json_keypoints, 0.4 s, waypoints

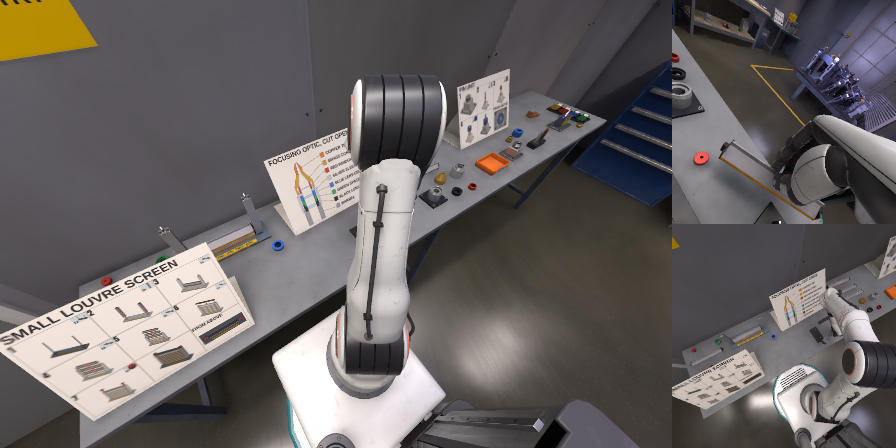R 343 -353 127, -1 0 -100, -93 -37 1, 0, tips 22 57 176, 34 75 178, 9 75 177, -15 60 80, -31 59 72. Base. Head -34 52. Camera 3 113 778, 51 -34 -79, -56 -83 0
{"arm": {"points": [343.2, -352.9, 247.4, 351.9, -349.8, 127.4, 333.2, -357.1, 127.5], "thumb": [21.5, 57.1, 175.7], "index": [33.7, 75.1, 177.5], "middle": [8.6, 75.2, 177.5], "ring": [-14.5, 60.3, 79.7], "little": [-31.0, 59.3, 72.3]}, "base": [0.0, 0.0, 0.000], "head": [-0.592, 0.907]}

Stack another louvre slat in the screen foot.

{"arm": {"points": [388.4, -240.0, 286.1, 394.9, -232.3, 166.1, 381.0, -247.5, 166.2], "thumb": [23.7, 73.7, 169.2], "index": [32.0, 67.6, 174.5], "middle": [8.0, 66.8, 173.5], "ring": [-14.9, 60.8, 79.3], "little": [-30.4, 59.3, 72.3]}, "base": [0.1, 0.0, 0.000]}
